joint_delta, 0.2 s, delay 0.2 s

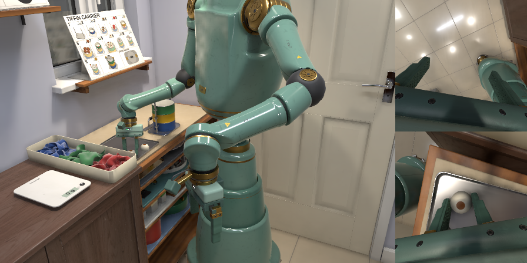R joints 8 10 -8 76 50 -89 -39, 391 -222 810, 9 23 -97, 93 -37 0, 38. L joints 20 62 -30 78 93 -91 30, 383 524 959, 0 0 -100, 0 -100 0, 110. Torso joints 508. Base. Camera 660 1142 1489, -36 -84 -40, -91 41 -3

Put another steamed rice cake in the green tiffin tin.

R491502506540514461524497 B500500500
